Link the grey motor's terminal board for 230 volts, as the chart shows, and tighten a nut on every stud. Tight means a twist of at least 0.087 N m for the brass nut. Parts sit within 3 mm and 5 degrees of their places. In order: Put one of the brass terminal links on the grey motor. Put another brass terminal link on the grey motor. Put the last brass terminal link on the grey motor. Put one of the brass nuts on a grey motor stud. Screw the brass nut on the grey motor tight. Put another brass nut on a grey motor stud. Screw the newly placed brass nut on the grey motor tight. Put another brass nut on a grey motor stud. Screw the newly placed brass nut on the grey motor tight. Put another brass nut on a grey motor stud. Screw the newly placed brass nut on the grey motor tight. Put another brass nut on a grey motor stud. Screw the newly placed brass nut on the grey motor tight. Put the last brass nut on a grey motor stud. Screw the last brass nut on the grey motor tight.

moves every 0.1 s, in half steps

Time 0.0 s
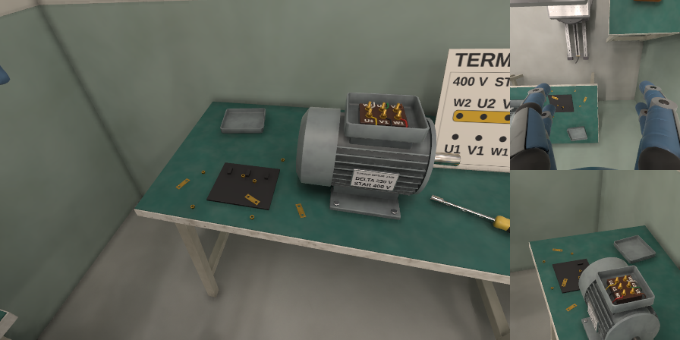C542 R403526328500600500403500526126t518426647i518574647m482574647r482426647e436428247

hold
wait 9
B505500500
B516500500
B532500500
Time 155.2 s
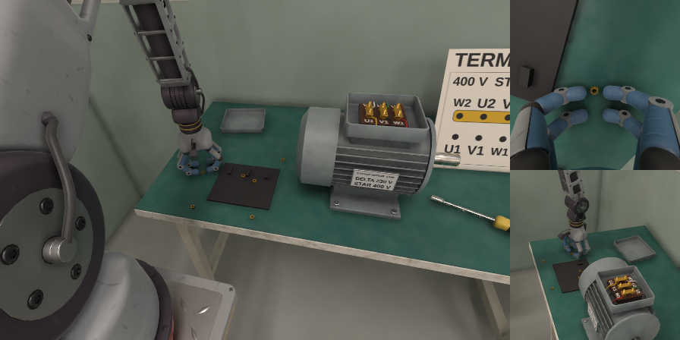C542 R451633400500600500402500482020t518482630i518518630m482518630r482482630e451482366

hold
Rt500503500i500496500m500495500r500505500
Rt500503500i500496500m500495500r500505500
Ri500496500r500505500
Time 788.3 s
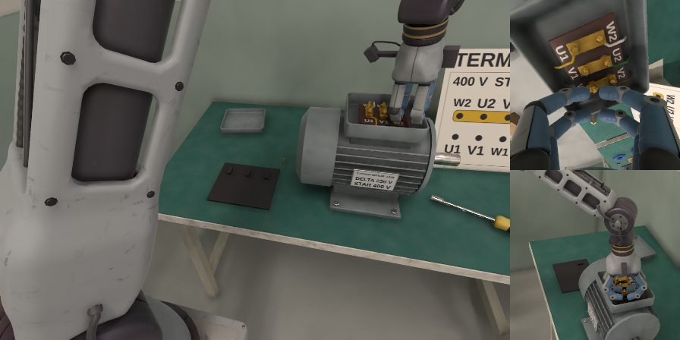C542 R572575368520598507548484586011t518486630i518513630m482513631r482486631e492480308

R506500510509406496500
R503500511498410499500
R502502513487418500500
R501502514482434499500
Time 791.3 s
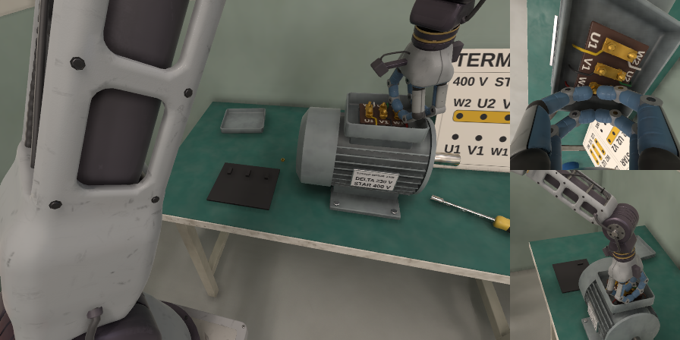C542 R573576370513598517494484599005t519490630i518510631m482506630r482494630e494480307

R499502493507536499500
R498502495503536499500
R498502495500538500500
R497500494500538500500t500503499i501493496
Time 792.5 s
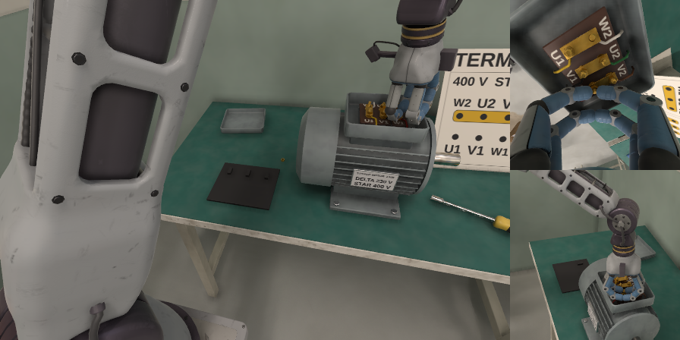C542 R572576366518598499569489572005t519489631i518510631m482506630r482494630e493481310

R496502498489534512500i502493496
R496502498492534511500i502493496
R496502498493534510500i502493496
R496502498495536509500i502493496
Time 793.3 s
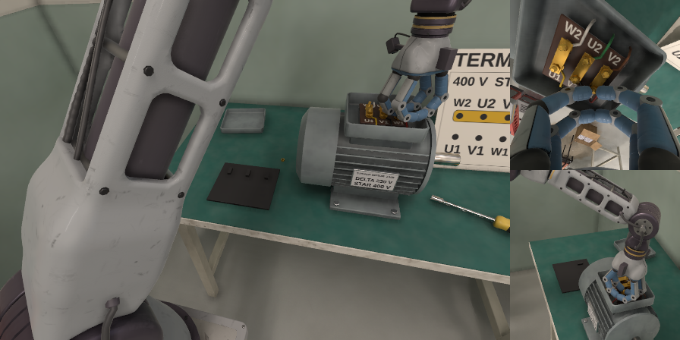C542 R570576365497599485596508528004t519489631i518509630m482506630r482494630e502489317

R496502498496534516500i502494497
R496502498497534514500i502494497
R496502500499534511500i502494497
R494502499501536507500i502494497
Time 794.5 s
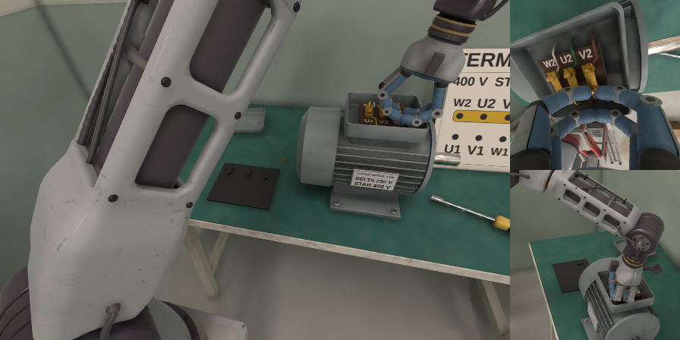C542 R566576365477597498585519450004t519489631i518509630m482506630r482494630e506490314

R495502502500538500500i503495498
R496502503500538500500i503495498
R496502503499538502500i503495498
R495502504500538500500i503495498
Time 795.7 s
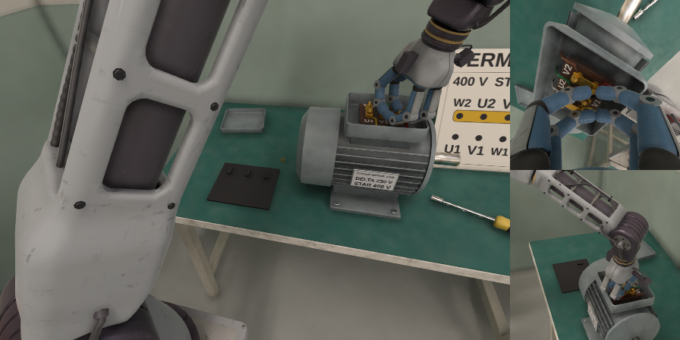C542 R563576368482597515525519405005t519489631i518509630m482506630r482494630e501484309

Ri503495498
Ri503495498
Ri503495498
R500500500i503495498
Ri503496498
Ri503495498
Ri503495498
Rt500504498i502497499m500498499r500502499
Rt500501500i501499500m500499500r500501500
Rt500499500i500501500m500501500r500499500
hold
Rt500498500i500502500m500501500r500499500
Rt500498500i500502500m500501500r500499500
Rt500497500i500504500m500506500r500495500
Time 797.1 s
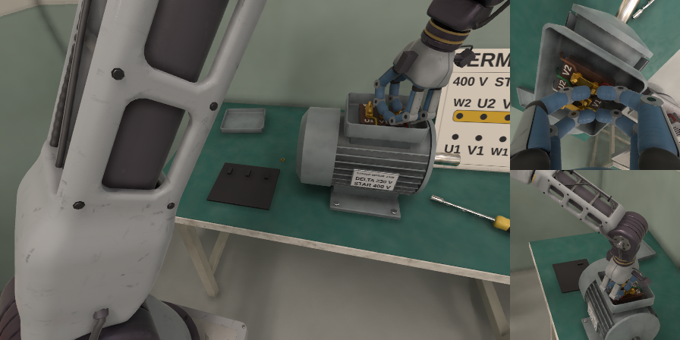C542 R563576368482597515524519405008t519487631i518511630m482508630r482492630e501484309

Rt500499499r500495500
hold
hold
Rr500499501
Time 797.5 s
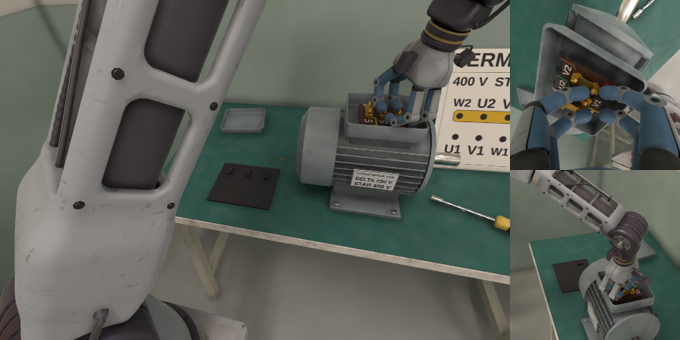C542 R563576368482597515524519405012t519486630i518514630m482513630r482487630e501484309

R501496498500494500500
R504494497500482500500
R506496494500458500500
R506498492500434500500
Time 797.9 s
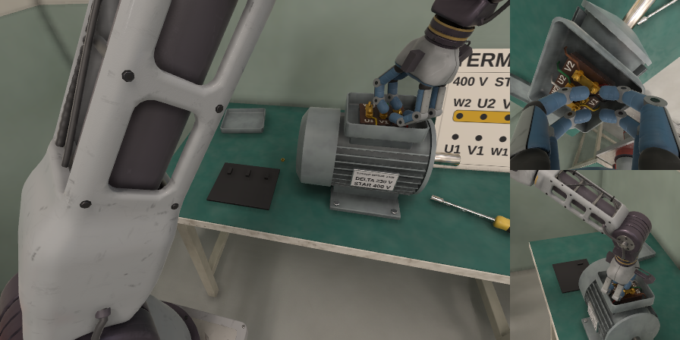C542 R564575367479597511544519412012t519486630i518514630m482513630r482487631e502485309

R506500492499416502500
R510500494499406502500
R512500495500400500500
R512500495500400500500
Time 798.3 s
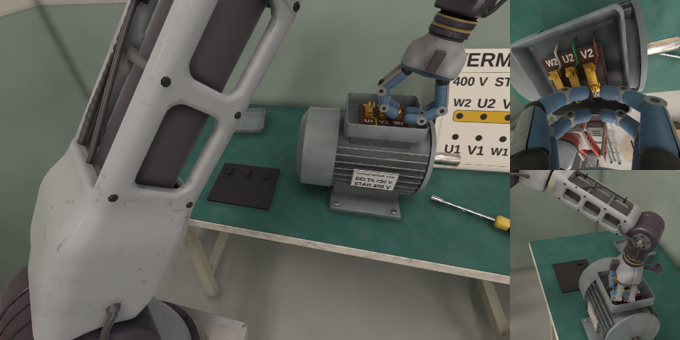C542 R566575365477597494591519462012t519486630i518514630m482513630r482487631e506490314

R513500498499402497500
R514500499500402491500
R511498501503406477500
R510498503509410466500
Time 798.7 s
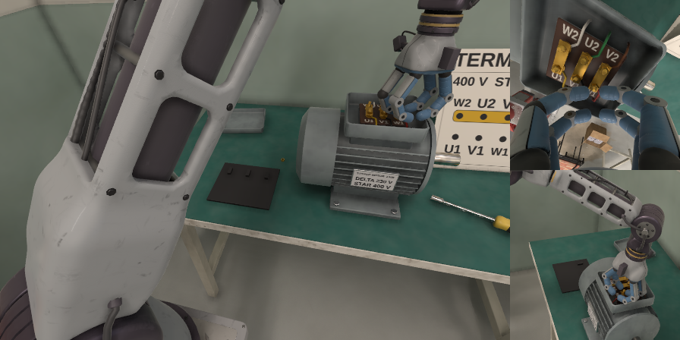C542 R569575365497599485595508531012t519486630i518514630m482513630r482487631e503489317

R508498506516408466500
R510500507518408471500
R507500508519406478500
R507500508517406486500
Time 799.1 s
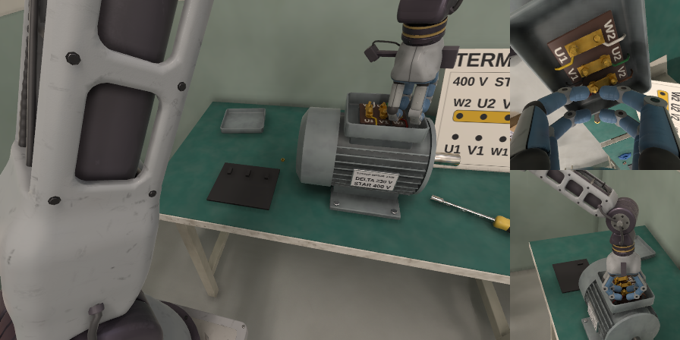C542 R572575367520598505552485584012t519486630i518514630m482513630r482487631e492480309

R506500510512406495500
R507500513503408499500
R504500514491416500500
R502500513482428499500
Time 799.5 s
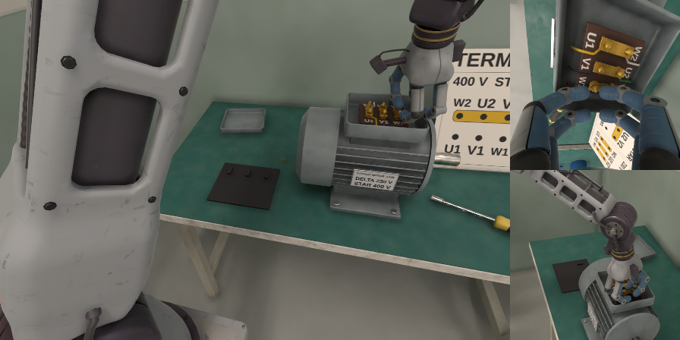C542 R573575370513598515491486599012t519486630i518514630m482513630r482487631e494480307

R499504511485452499500
R499508506494474499500
R499504502498490499500
hold
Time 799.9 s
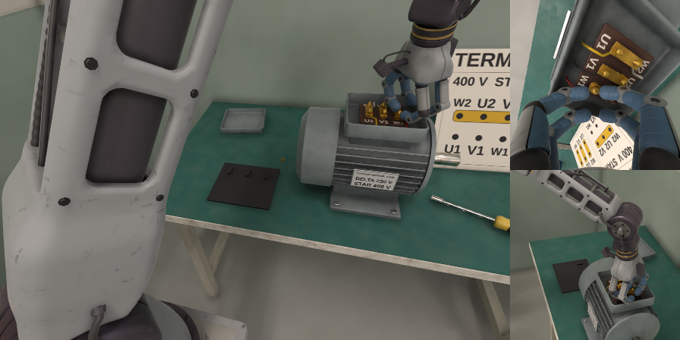C542 R573576371512599512474491596012t519486630i518514630m482513630r482487631e495482309

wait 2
Rt500504500i500497500m500497500r500504499
Rt500505500i500495500m500496500r500505499
Rt500505500m500496500r500505500
Rt500504500i500495500m500496500r500505500
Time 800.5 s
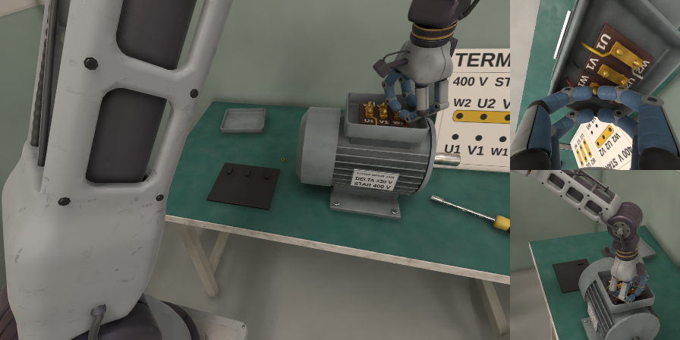C542 R573576371512599512474491596005t519490631i518511631m482510630r482491630e495482309

Rt500499500i500500499m500496500r500505500
R500502500i500500499m500496500
Rt500502498i500495497m500497498r500503498
Rt500504498i500493497m500496497r500504497
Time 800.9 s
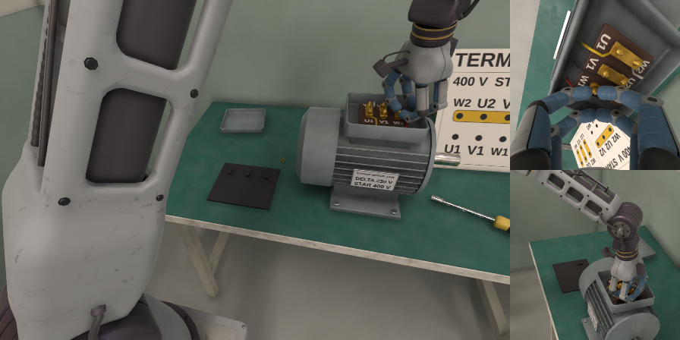C542 R573576371512599512474491596005t519490630i518510630m482507630r482494630e495482309

Rm500496497r500505497
Rt500505498i500492496m500495497r500505497
Ri500491496r500506497
Rt500505497i500490495m500494496r500506496
Rt500506496m500493496r500507495
Ri500489494m500492496r500508495
Rt500507496i500488493m500492495
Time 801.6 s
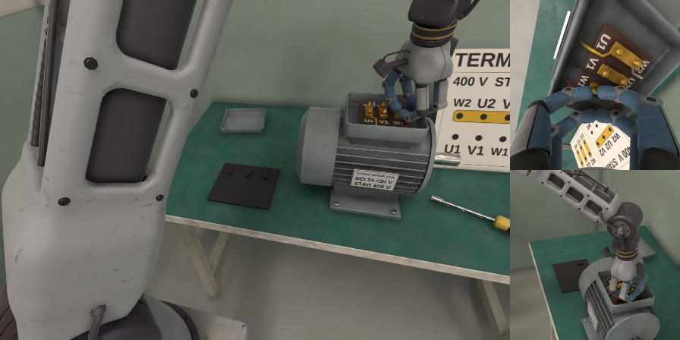C542 R573576371512599512474491596005t519490631i518510631m482507629r482495630e495482309

Ri500487493m500491495r500509495
Rt500508495i500486492m500490494r500510494
hold
Rt500509495i500485491m500489493r500511493
Rt500509494i500484490m500488492r500512492
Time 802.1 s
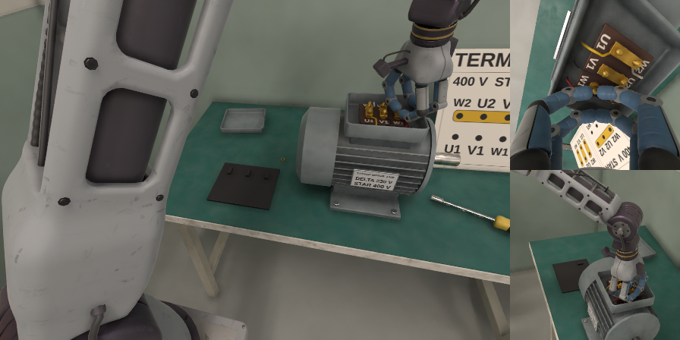C542 R573576371512599512474491596004t519490631i518510631m482506629r482495629e495482309

hold
Rt500510493i500482489m500487492r500513491
hold
R500502500500502500500t499511493i500481488m500486491r500514490
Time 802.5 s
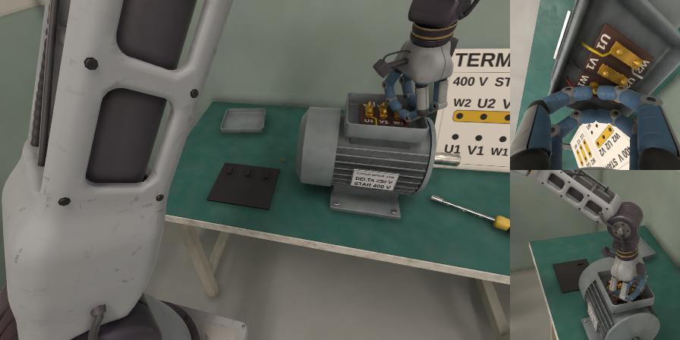C542 R573576371512599512474491596004t519490631i518510631m482506629r482496629e495482309

R501502498502510501500t499512492i500480486m500485490r500515489
R499502497504516500500
R500502496508520502500t500513491i500479485m500484489r500516488
R500502496511524501500
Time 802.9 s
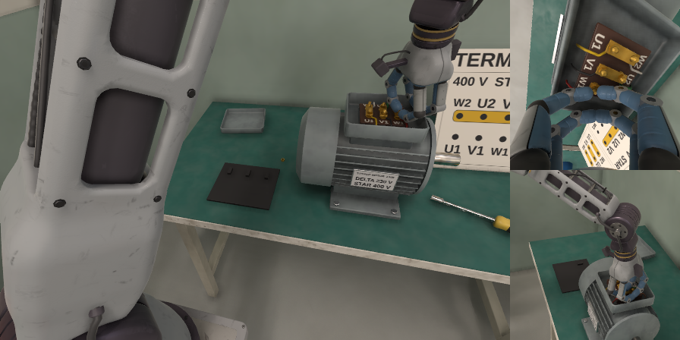C542 R573576370512598514486487598004t518490630i518511631m482506629r482496629e495481308

R502502496511524501500t501514491i500477483m500483488r500518487
R502502496509524500500
R500502496507526499500
R500502496504526500500
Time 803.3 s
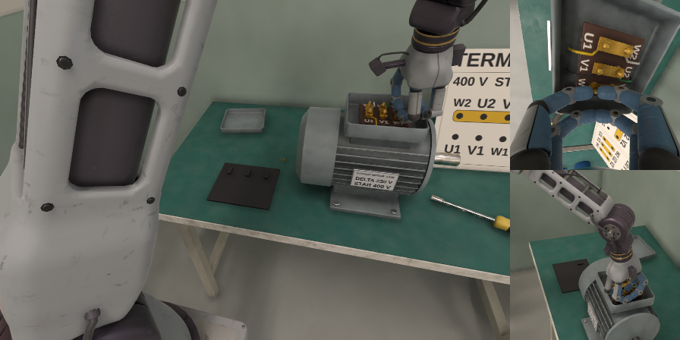C542 R573576369515597518505481598004t519491630i518511631m482506629r482496629e493480306

R499502497501526498500
R499502497501526498500
R499502497500528500500
R499502497500528500500
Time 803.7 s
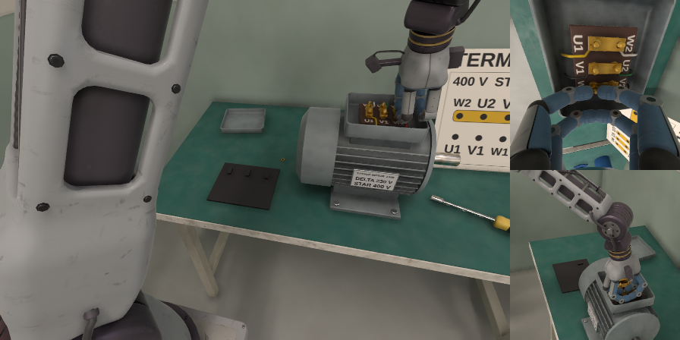C542 R573576369518597515524481595004t519490630i518511631m482506629r482496629e492479306

R499502497500526500500
R499502497500526500500
R497502496500528500500i500476482m500482488
R497502496500528500500
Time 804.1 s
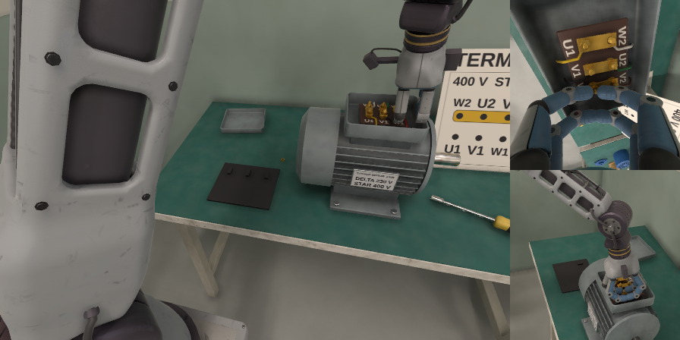C542 R572576368521597511542481589004t519491630i518511631m482506629r482496629e491479306

R497502496500526500500
R499502497497526501500
R498502499495526502500
R498502499494524503500
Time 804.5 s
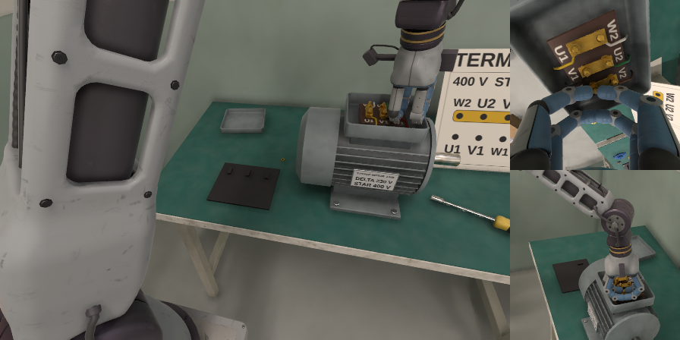C542 R572576367521598505558483580004t519490630i518511631m482506629r482496629e491479308

R500502500495520504500
R500502500496514503500
hold
hold
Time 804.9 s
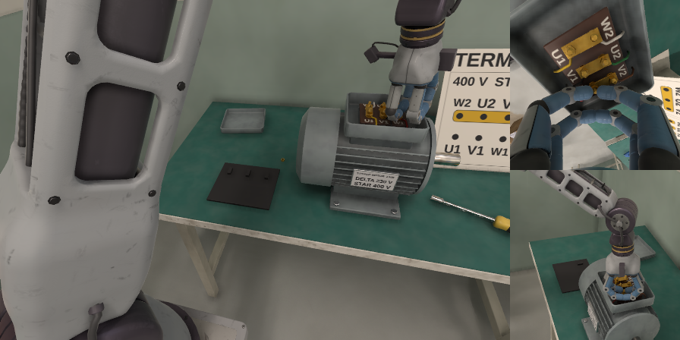C542 R572576367520598501564486575004t519490631i518511631m482506629r482496629e492480309

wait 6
Rt499513492i500476481
hold
R500500500500500500500
hold
hold
hold
Rt500509495i500483488m500488492r500512492
Rt500502499i500495498m500497499r500503499
Rt500499500i500501500m500500501r500500501
Rm500501500r500499500
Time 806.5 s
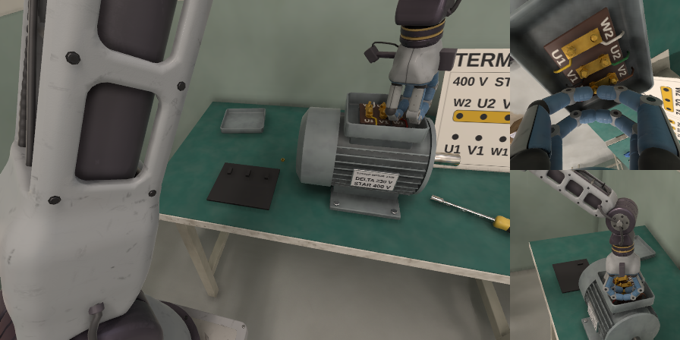C542 R572576367520598501564486575005t518490631i518511631m482507630r482494630e492480309

Rt500498500i500502500
Rt500498500i500502500m500501499r500499499
Rt500496500i500504500m500504500r500495500
Rt500498500i500502500m500505501r500494501
Ri500501499r500494501
hold
